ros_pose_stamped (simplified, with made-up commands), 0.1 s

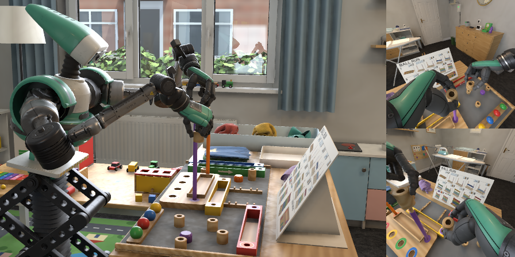R 549 -201 276, -9 52 -85, 99 17 0, 14, tips 16 26 124, 15 66 126, 7 45 63, -10 43 56, -22 42 51. L 525 -91 353, -14 -51 -85, -96 27 0, 23, tips 16 -27 124, 24 -64 126, 7 -66 125, -10 -42 56, -21 -41 51. Base. Camera 731 -1541 549, -14 97 -19, 99 15 1
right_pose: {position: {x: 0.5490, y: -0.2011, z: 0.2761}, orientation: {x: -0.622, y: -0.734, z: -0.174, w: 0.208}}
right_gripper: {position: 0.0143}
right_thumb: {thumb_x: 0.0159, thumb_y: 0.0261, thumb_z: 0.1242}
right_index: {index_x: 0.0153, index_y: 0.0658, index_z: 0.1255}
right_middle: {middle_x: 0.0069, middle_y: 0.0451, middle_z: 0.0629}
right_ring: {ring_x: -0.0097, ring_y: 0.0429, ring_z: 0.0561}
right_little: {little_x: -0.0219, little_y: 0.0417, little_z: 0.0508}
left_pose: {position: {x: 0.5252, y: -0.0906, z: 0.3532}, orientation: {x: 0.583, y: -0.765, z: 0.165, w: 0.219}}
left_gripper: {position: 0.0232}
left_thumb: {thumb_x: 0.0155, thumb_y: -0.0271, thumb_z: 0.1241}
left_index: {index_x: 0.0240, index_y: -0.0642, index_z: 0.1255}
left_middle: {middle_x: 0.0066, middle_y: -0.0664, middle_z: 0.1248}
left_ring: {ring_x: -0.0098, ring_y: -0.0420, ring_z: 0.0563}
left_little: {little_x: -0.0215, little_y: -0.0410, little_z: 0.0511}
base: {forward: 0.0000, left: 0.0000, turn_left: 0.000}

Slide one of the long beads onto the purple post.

right_pose: {position: {x: 0.5487, y: -0.2006, z: 0.2765}, orientation: {x: -0.622, y: -0.734, z: -0.175, w: 0.208}}
right_gripper: {position: 0.0005}
right_thumb: {thumb_x: 0.0164, thumb_y: 0.0367, thumb_z: 0.1219}
right_index: {index_x: 0.0167, index_y: 0.0553, index_z: 0.1230}
right_middle: {middle_x: 0.0069, middle_y: 0.0452, middle_z: 0.0629}
right_ring: {ring_x: -0.0099, ring_y: 0.0423, ring_z: 0.0559}
right_little: {little_x: -0.0216, little_y: 0.0417, little_z: 0.0508}
left_pose: {position: {x: 0.5244, y: -0.0951, z: 0.3506}, orientation: {x: 0.584, y: -0.764, z: 0.167, w: 0.218}}
left_gripper: {position: 0.0084}
left_thumb: {thumb_x: 0.0164, thumb_y: -0.0383, thumb_z: 0.1217}
left_index: {index_x: 0.0229, index_y: -0.0577, index_z: 0.1238}
left_middle: {middle_x: 0.0064, middle_y: -0.0608, middle_z: 0.1230}
left_ring: {ring_x: -0.0103, ring_y: -0.0415, ring_z: 0.0568}
left_little: {little_x: -0.0207, little_y: -0.0402, little_z: 0.0518}
base: {forward: 0.0001, left: 0.0000, turn_left: 0.000}
